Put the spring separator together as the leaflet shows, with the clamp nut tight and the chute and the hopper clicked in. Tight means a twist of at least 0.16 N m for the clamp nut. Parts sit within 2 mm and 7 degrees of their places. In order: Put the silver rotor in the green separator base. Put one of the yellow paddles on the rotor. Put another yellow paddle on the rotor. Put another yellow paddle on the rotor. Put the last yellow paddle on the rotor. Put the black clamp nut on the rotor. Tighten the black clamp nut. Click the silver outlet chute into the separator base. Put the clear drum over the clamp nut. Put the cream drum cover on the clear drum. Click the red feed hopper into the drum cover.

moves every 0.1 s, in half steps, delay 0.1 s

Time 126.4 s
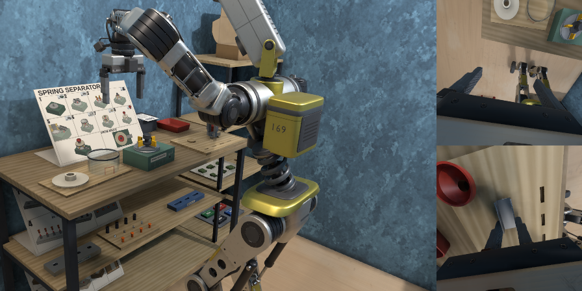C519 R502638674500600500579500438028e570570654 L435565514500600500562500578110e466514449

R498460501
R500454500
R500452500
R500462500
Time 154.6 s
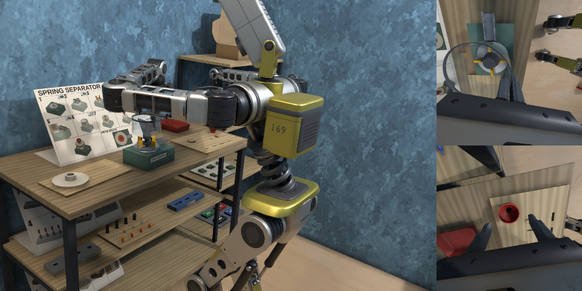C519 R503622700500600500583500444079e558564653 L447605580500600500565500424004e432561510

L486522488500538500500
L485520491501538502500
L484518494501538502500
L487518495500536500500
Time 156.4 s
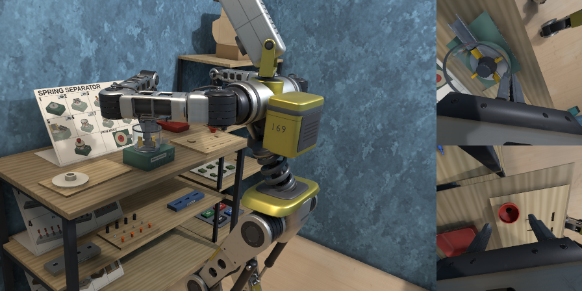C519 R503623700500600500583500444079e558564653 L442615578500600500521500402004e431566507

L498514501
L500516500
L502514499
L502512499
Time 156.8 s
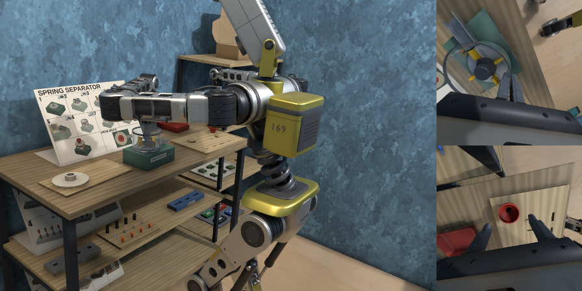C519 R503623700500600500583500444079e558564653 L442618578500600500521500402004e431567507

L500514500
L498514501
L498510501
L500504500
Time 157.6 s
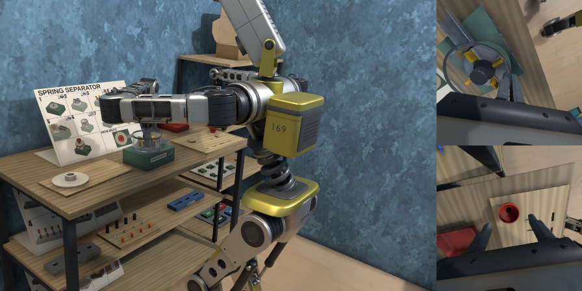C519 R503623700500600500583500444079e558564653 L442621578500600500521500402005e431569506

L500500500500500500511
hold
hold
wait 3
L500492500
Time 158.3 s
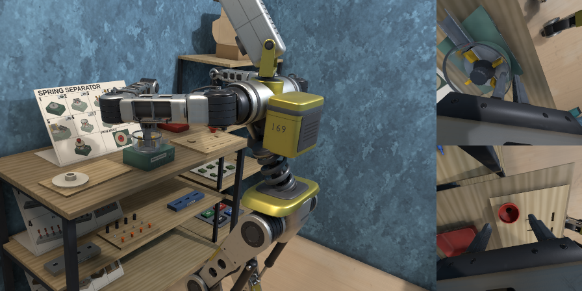C519 R503623700500600500583500444079e558564653 L442621578500600500521500402016e431569506

L500482500
L500464500e497476499
L497452499500500500503
L488442492500498500500
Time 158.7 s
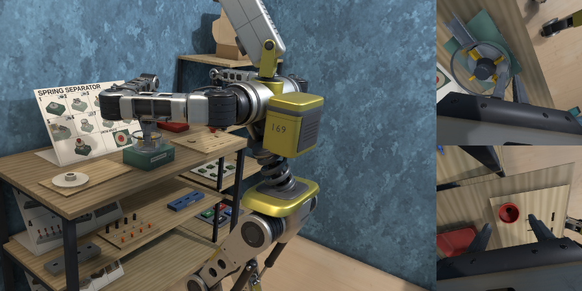C519 R503623700500600500583500444079e558565653 L442616578500600500521500402016e431567507

L477440482500494500507
L460466467500486500500
L443494455500480500506
L431508447499476498500
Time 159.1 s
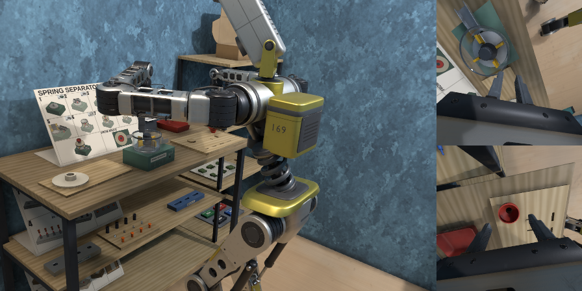C519 R503623700500600500583500444079e558565653 L433607571500600500530500405032e430562500

L426508445500476500506
L425506441500476500500
L425506441500476500506e501496452
L425508443500476500500
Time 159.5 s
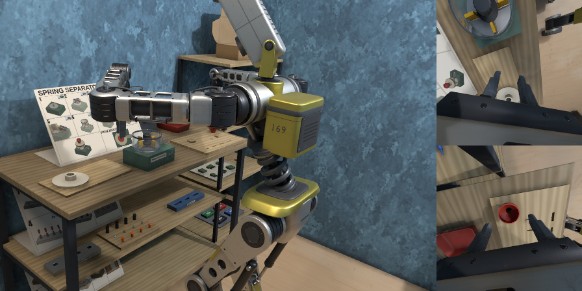C519 R503623700500600500583500444079e558565653 L419608560500600500545500411044e429563491

L426508445500478500506
L426510445498478501500
L427510447498476501506
L436512452500476500500
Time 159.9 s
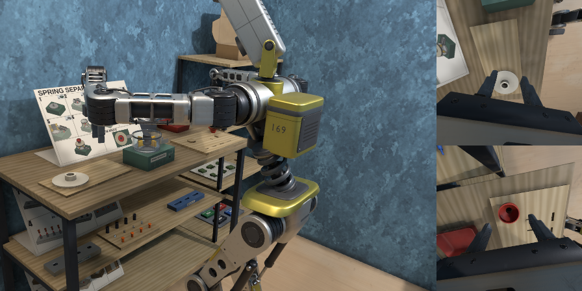C519 R503623700500600500583500444079e558565653 L401610546501600500562500421056e430563481

L448516459501480502500
L458524468499488503500
L466530476
L472540480500500500500e502506495
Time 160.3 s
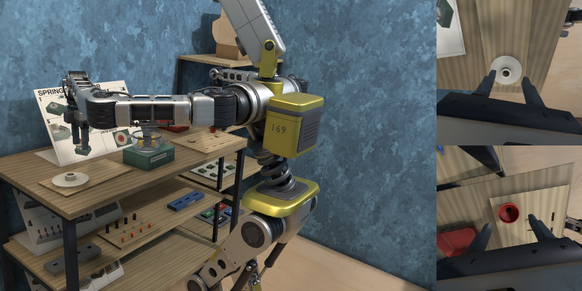C519 R503623700500600500583500444079e558565653 L392614540500600500569500428056e431564479

L478546479
L481546480
L482542484
L486530488
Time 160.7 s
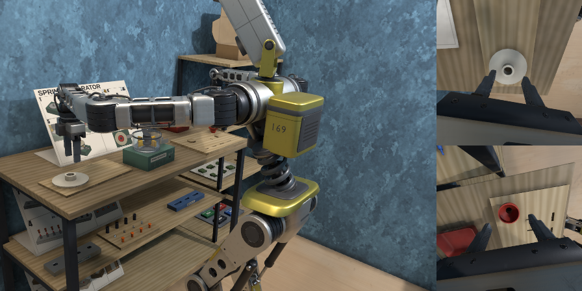C519 R503623700500600500583500444079e558564653 L386625535500600500569500428056e431567478

L493518494
L497508497
hold
hold
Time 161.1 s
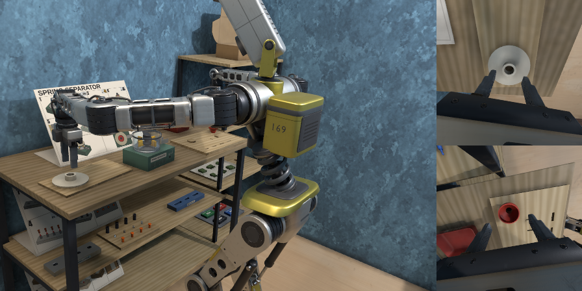C519 R503623700500600500583500444079e558564653 L385627534500600500569500428056e431568479

L501512502500500500503
L501526502500500500495
L500540500
L498546501
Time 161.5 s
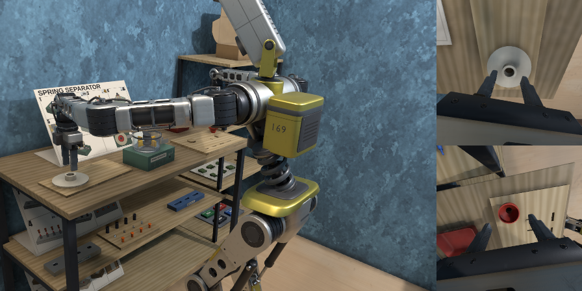C519 R503623700500600500583500444079e558564653 L385631534500600500569500428051e431569479

L498540501
L499530498
L501520497
L502512499
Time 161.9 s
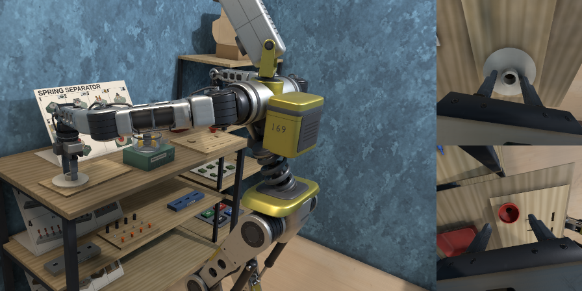C519 R503623700500600500583500444079e558564653 L385639534500600500569500428051e432573480

L500506500
hold
hold
L500500500500500500460
L500500500500500500460
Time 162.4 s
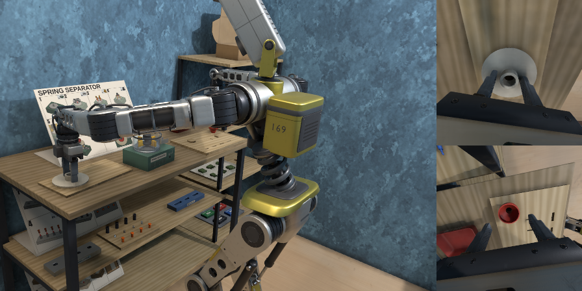C519 R503623700500600500583500444079e558564653 L385640534500600500569500428051e432574480

L500500500500500500460
L500500500500500500490
L500500500500500500490
L500500500500500500490
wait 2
L500486500
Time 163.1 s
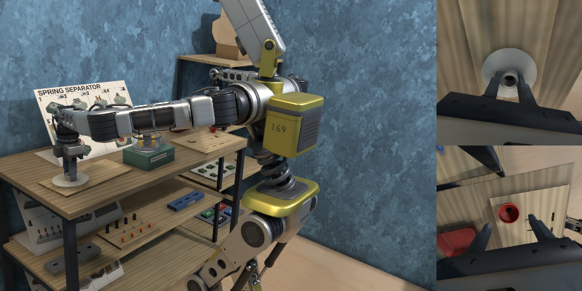C519 R503623700500600500583500444079e558564653 L385640534500600500569500428034e432574480

L500470500
L500444500
L500424500
L501412502e498462494
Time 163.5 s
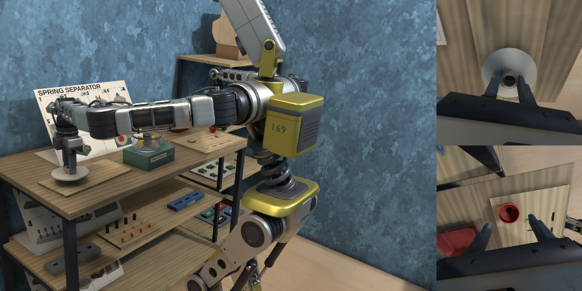C519 R503623700500600500583500444079e558564653 L385629534500600500569500428034e431570478

L502408504
L508408509
L519416518
L536440537
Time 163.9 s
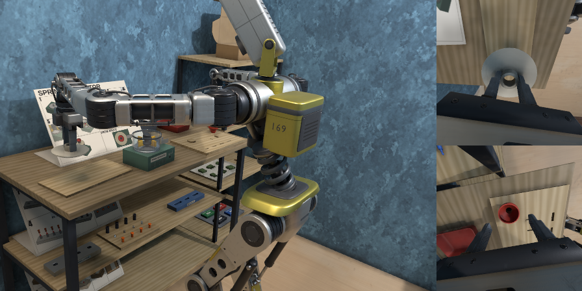C519 R503623700500600500583500444079e558564653 L387612535500600500569500428034e431564478

L551468557
L559488566e495492528
L561496565
L564500568
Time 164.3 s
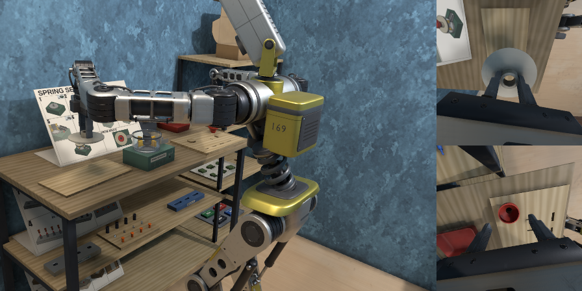C519 R503623700500600500583500444079e558564653 L399605549500600500569500428034e430561485

L567504569
L567502569
L567500569e498496551
L567498569
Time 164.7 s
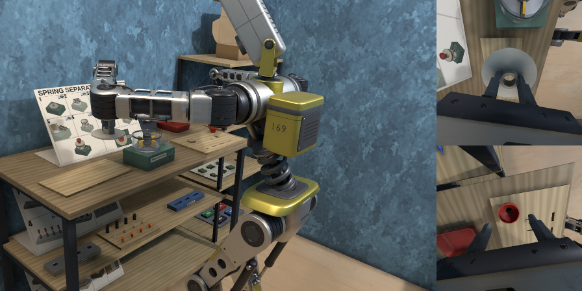C519 R503623700500600500583500444079e558564653 L412606562500600500569500428034e429562492

L565498570
L562500569
L561504565
L557502561
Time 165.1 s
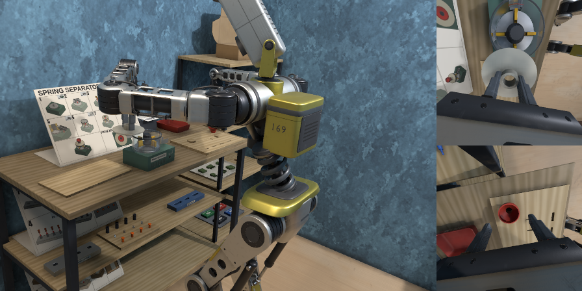C519 R503622700500600500583500444079e558564653 L426606577500600500569500428034e430561505

L551500552
L537504541
L525512528e508498523
L518520521
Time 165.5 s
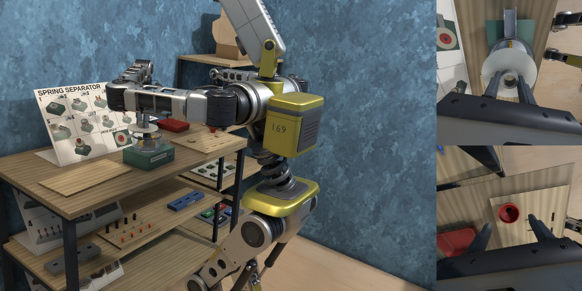C519 R503623700500600500583500444079e558564653 L436607588500600500569500428034e433562516

L513520516
L509518511
L507510506
L503504503
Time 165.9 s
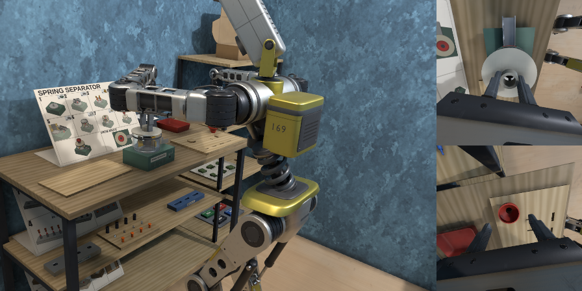C519 R503623700500600500583500444079e558564653 L439611591500600500569500428034e434563519

hold
hold
L499502498
hold
L499506498
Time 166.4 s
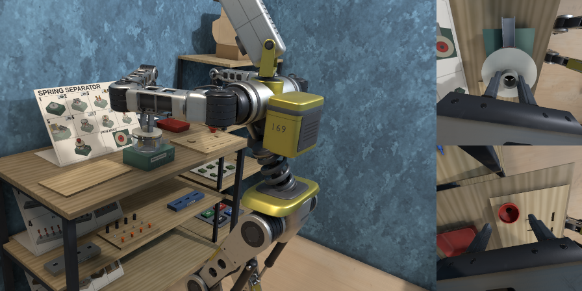C519 R503623700500600500583500444079e558564653 L439611591500600500569500428034e434563519

L502508499
L502510499
L500510500
L500508500
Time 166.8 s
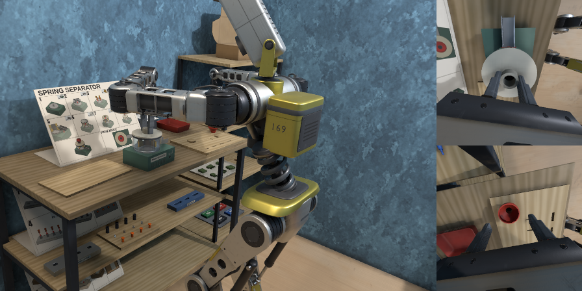C519 R503622700500600500583500444079e558564653 L439613591500600500569500428034e434564519

hold
L500510500
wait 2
L500506500
L500504500500500500521
hold
L500502500
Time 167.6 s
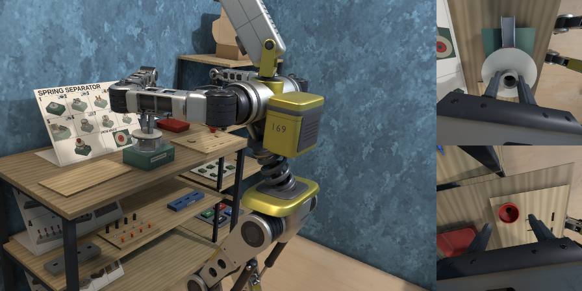C519 R503623700500600500583500444079e558564653 L439613591500600500569500428042e434564519

hold
L500498500
L500488500
L499474498
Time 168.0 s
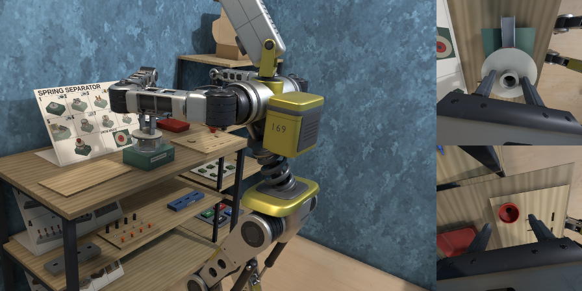C519 R503623700500600500583500444079e558564653 L439613591500600500569500428055e434564519

L502462490504496498506
L506456478507492495510
L507466466511486491500
L510484458516480487508
